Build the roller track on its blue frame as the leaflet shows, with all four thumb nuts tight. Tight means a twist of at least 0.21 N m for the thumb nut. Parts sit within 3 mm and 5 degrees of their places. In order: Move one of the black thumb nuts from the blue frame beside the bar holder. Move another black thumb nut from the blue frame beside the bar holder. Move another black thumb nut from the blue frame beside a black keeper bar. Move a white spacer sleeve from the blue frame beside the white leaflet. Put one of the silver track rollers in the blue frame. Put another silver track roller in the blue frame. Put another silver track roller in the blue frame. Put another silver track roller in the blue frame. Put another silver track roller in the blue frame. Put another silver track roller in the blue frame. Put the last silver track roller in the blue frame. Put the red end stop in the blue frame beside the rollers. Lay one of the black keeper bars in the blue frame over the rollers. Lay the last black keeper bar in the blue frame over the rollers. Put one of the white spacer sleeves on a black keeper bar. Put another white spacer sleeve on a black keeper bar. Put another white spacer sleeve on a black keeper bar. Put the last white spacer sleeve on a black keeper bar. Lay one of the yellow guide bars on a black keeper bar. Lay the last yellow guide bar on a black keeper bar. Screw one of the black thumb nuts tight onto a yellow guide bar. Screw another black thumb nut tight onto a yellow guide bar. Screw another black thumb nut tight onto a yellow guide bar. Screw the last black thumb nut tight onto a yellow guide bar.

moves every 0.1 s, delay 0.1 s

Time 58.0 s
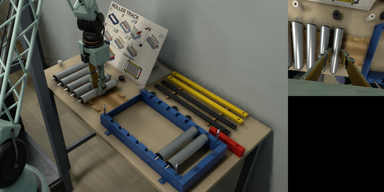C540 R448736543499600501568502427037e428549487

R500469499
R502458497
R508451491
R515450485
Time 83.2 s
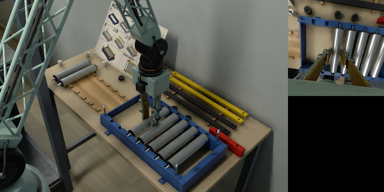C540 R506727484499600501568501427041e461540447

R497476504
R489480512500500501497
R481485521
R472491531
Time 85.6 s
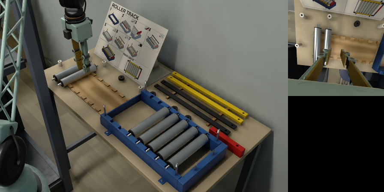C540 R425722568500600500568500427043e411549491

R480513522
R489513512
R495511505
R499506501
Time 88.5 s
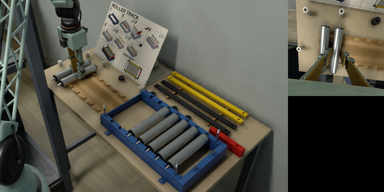C540 R419737574499600501568502427037e409559502

hold
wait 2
R500493500
R500485499
R503474495
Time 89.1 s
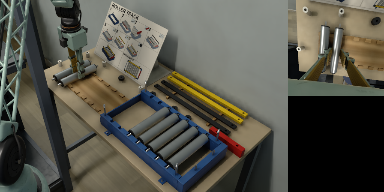C540 R419737574499600501568502427037e409558502

R509467489
R520466479
R529470471
R536479465
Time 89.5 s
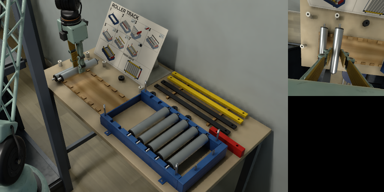C540 R423724569499600502568502427037e410550492

R538483463
R540486461
R539486460
R539487460
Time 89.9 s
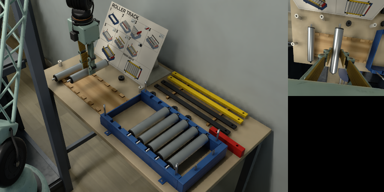C540 R438717554498600503568504427037e419542479

R538488461
R537489462
R537488462
R538489461
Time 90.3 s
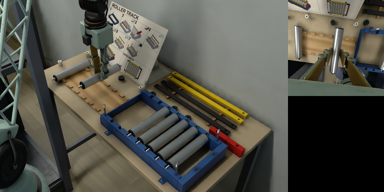C540 R456712536498600503568504427037e427535464

R539490460
R539492460
R539492461
R540493461
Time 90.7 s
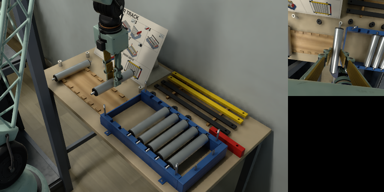C540 R472708519497600503568504427037e434532452

R540494461
R540500462
R539508463
R533519468
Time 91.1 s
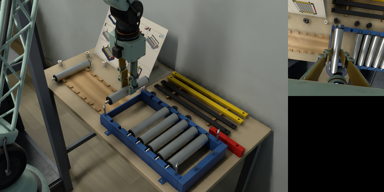C540 R486706505497600503568504427037e439531446

R525527475
R515531484
R508530492
R502522498
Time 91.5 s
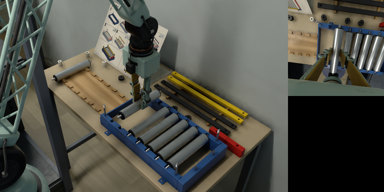C540 R498718494498600502568503427037e452536448

R501514500
R500506500
hold
hold
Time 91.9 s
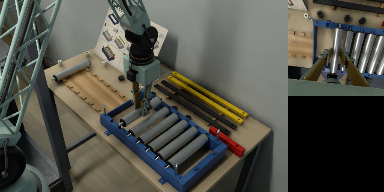C540 R498724493499600501568502427037e454538450

hold
hold
R500506501
R499512501
R499515501
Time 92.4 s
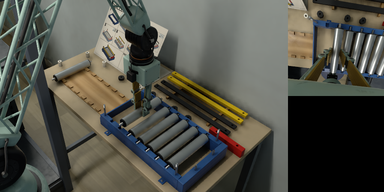C540 R498725494499600501568502427037e456539452

R499511499
R500506499
hold
hold
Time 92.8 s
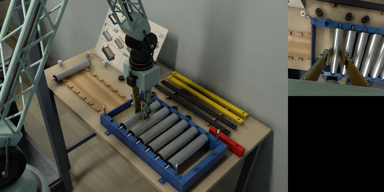C540 R498730494499600501568502427037e457541454

R500501500500500500514
R499501500500500500504
hold
hold
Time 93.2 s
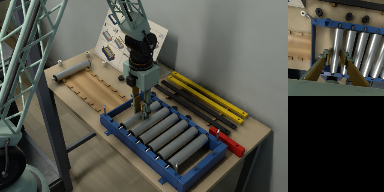C540 R498730494499600501568501427041e457541454

hold
hold
hold
hold
R500493500
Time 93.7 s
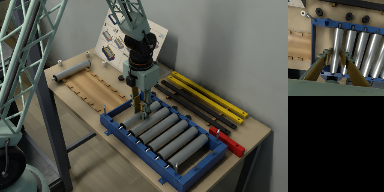C540 R497730494499600501568501427041e457541454

R499485500500500501505
R498477501
R497476504
R489479512
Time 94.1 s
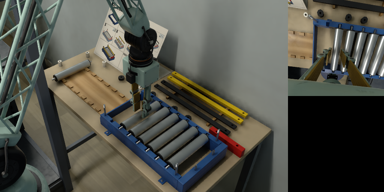C540 R497724494499600501568502427043e454538451

R480485521499500501497
R470491531
R464494536499500502500
R461497539499500502500
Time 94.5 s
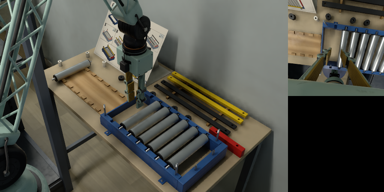C540 R488717503498600500568501427043e444535454

R461500540499500502500
R461502540500500503500
R462503539500500503500
R463504540500500503500
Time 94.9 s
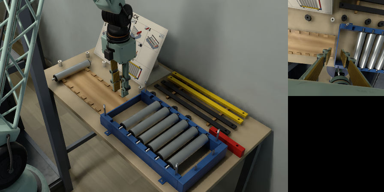C540 R472717520497600497568500426043e436538464

R461504540500500503500
R462504540
R462503540501500503500
R462502540500500504500
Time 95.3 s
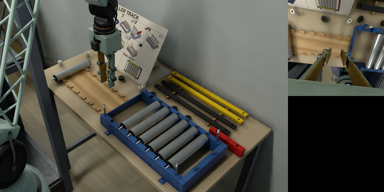C540 R456718536496600495568499426043e428542475

R462501540
R462503540501500503500
R461503540501500503500
R462503540500500503500
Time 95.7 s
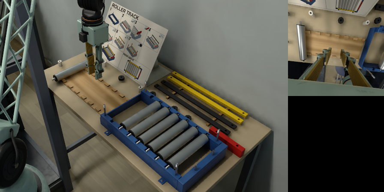C540 R440718553494600494568500426043e421547485

R462504540500500503500
R462505540500500503500
R462507541501500503500
R464508538501500503500
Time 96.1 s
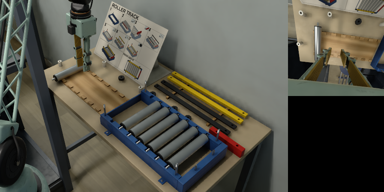C540 R425720569491599491568500427043e413554496

R467510534
R473512528501500502500
R480514521501500502500
R489513512
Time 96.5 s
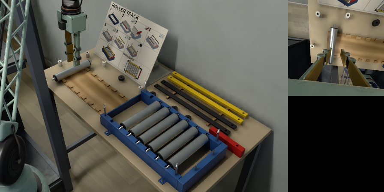C540 R412724582490599490568500427043e408561505

R496510504
R499505501
hold
hold
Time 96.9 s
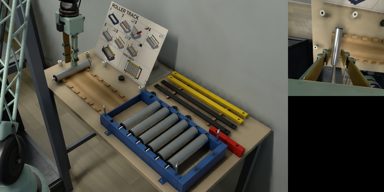C540 R410727585489599491568501427043e408563507

hold
hold
R500506500
R500513499
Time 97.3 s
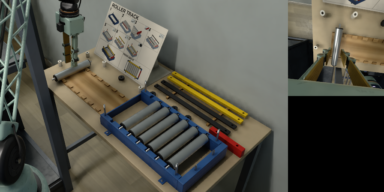C540 R410727585489599492568502427043e408563507

R500520499
R500520499
R500516500
R500511500
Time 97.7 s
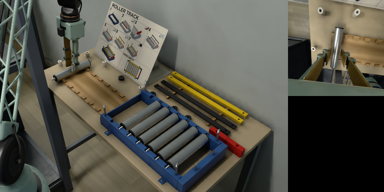C540 R410734584489599491568501427043e408566510

hold
R500501500
hold
R500500500500500500487
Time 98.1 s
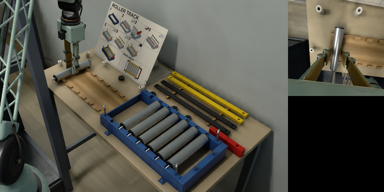C540 R410737584489599492568502427043e408567511

hold
hold
hold
hold
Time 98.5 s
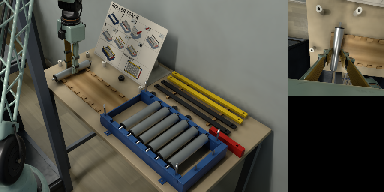C540 R410737584489599492568502427037e409567511

hold
R500500500500500500490
hold
hold
R500492500
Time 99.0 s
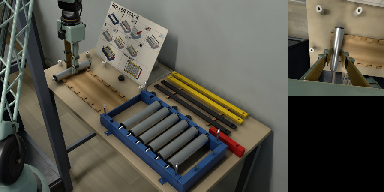C540 R410737584489599492568501427037e408567511

R501484499
R506476494
R514473488
R524474477
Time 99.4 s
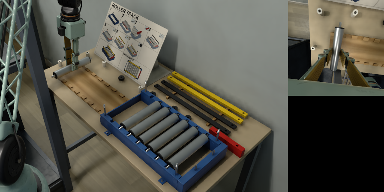C540 R411730583489599492568502427037e409564508

R533475468
R537479462
R539481460
R538483460
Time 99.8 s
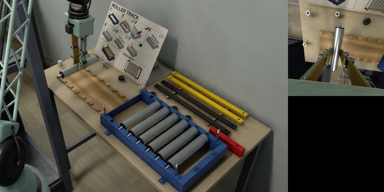C540 R427720567488599494568504427037e417552493

R538484460
R538486460
R539487460
R539486459
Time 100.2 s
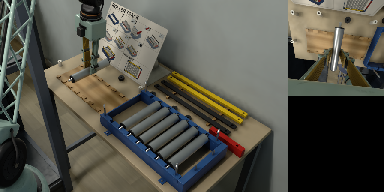C540 R441715552488599493568503427037e423546483

R539486459
R540485460
R541484461
R540484461
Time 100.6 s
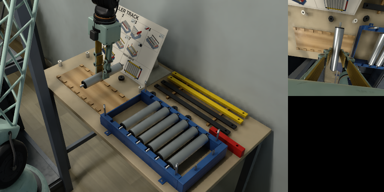C540 R459708534488599493568503427037e432538468

R540486460
R540490459498500499500
R540495459
R539503461
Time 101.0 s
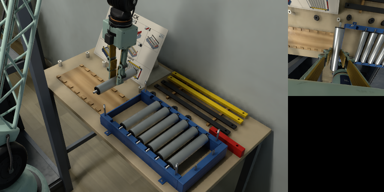C540 R475704517487599493568504427037e439535456

R537511463
R531524470
R522532479
R512535489
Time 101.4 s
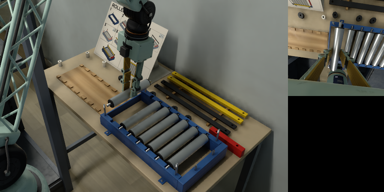C540 R487711505487599493568504426037e446536453

R505531496
R501523500
R500515501
R499506500
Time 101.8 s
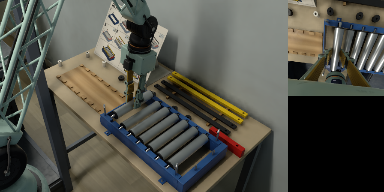C540 R489723503488599491568502427037e454542460

hold
hold
hold
hold
R500506500
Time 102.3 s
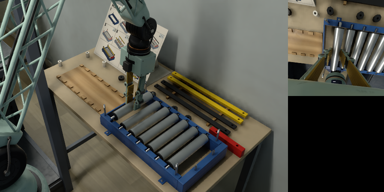C540 R489724503488599492568502427037e454542461

R500513500
R500515500
R500510500
R500505500
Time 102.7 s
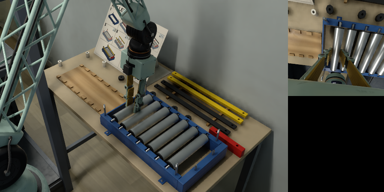C540 R489729503488599492568502427037e457545464

hold
hold
hold
R500499500500500500500
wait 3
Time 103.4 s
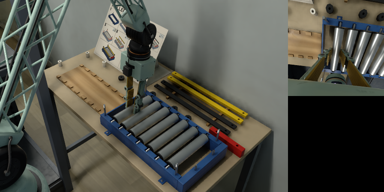C540 R489730503488599491568501426037e457546464

R500500500500500500514
R500500500500500500504
R500500501501500500500
hold
R500500500
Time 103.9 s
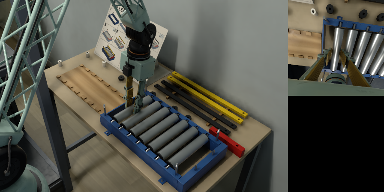C540 R489730503488599492568502426041e456545464

hold
hold
hold
R500493499
R500485499500500500490
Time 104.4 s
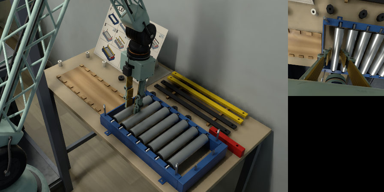C540 R489729503488599492568502426041e456545464

R501477499500501500500
R505474498500502500500
R516476492500508500500
R528481486500514500500
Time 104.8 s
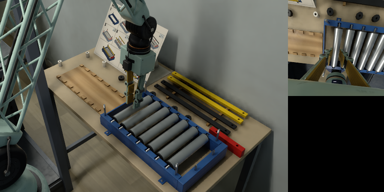C540 R490720502489599493566502425031e452540456

R542488482501520499500
R550491479501524498500
R554493477500525498500
R555494478500525498500
